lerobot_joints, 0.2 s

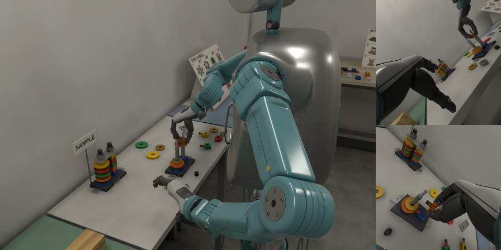R joints 60 27 -92 132 18 -106 100, 348 -72 112, 0 0 -100, 100 -9 0, 21, tips 15 27 125, 21 63 126, 4 64 125. L joints -52 60 -6 125 53 24 -22, 274 250 82, 55 -33 -77, -66 40 -64, 96, tips 15 12 123, 21 -106 124, 4 -106 125. Torso joints 353. Base. Camera -36 970 710, 30 -85 -44, -94 -33 0
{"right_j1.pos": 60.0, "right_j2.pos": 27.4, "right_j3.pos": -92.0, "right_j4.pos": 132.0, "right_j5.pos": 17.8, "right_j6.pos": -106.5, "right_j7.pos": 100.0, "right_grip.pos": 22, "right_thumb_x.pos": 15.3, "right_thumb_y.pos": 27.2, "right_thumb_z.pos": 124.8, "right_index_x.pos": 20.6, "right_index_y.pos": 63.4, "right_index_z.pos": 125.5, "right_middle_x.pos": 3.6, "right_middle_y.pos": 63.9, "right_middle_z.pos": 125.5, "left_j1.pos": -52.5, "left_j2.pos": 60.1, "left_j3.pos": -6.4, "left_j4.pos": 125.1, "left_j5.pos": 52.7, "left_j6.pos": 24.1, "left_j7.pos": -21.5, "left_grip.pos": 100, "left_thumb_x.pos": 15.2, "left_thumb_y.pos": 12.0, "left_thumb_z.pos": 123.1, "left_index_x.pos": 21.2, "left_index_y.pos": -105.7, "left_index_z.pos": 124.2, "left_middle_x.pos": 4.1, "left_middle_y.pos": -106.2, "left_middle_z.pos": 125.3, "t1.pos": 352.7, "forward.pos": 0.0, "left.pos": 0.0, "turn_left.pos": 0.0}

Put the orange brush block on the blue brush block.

{"right_j1.pos": 59.6, "right_j2.pos": 27.6, "right_j3.pos": -92.4, "right_j4.pos": 131.5, "right_j5.pos": 17.1, "right_j6.pos": -105.7, "right_j7.pos": 100.1, "right_grip.pos": 7, "right_thumb_x.pos": 15.8, "right_thumb_y.pos": 39.0, "right_thumb_z.pos": 122.0, "right_index_x.pos": 20.6, "right_index_y.pos": 57.4, "right_index_z.pos": 123.5, "right_middle_x.pos": 4.6, "right_middle_y.pos": 59.9, "right_middle_z.pos": 123.5, "left_j1.pos": -52.5, "left_j2.pos": 60.1, "left_j3.pos": -6.4, "left_j4.pos": 125.1, "left_j5.pos": 52.7, "left_j6.pos": 24.1, "left_j7.pos": -21.5, "left_grip.pos": 100, "left_thumb_x.pos": 15.2, "left_thumb_y.pos": 12.0, "left_thumb_z.pos": 123.1, "left_index_x.pos": 21.2, "left_index_y.pos": -105.6, "left_index_z.pos": 124.2, "left_middle_x.pos": 4.1, "left_middle_y.pos": -106.2, "left_middle_z.pos": 125.3, "t1.pos": 352.7, "forward.pos": -0.1, "left.pos": 0.0, "turn_left.pos": 0.0}
